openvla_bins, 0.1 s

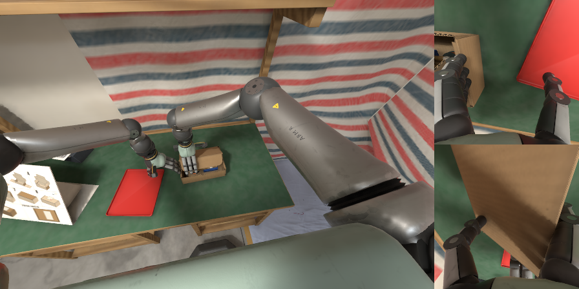R -145 73 765, -3 55 84, 21 82 -53, 105, tips 0 -44 146, 23 79 145, 0 79 144, -23 78 145. L -270 139 746, 11 62 78, -97 22 -4, 126, tips 0 73 145, 23 -72 147, 0 -72 147, -23 -72 147. Base. Head -10 50. Camera 1486, 0 -64 -77

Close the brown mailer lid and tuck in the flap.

128 128 127 129 128 128 182 128 128 128 128 128 128 128 128 128 128 128 128 128 128 128 128 128 128 251 128 128 128 128 128 128 128 128 128 128 128 128 128 128 128 128 128
